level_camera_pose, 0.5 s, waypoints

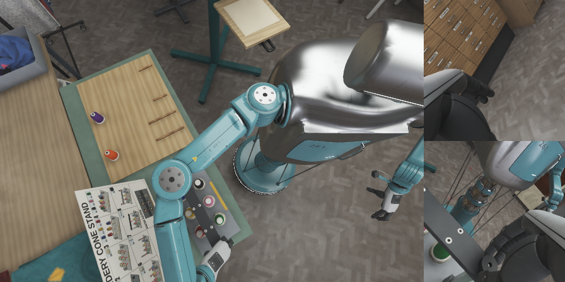R -2 740 -133, 0 100 0, 78 0 62, 20, tips 14 29 124, 21 64 125, 4 64 125. L 681 942 9, 0 100 0, 2 0 100, 96, tips 15 12 123, 21 -106 124, 4 -106 125. Base. Camera 928, -3 95 31, 100 3 0
R500685217500600500578500562020t500500500i500500500m500500500 L670736252500600500502500600096t500500500i500500500m500500500 B500500500

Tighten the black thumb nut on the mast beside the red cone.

R500685217500600500600500494004t504530488i499481493m500490496 L670735252 B499500500
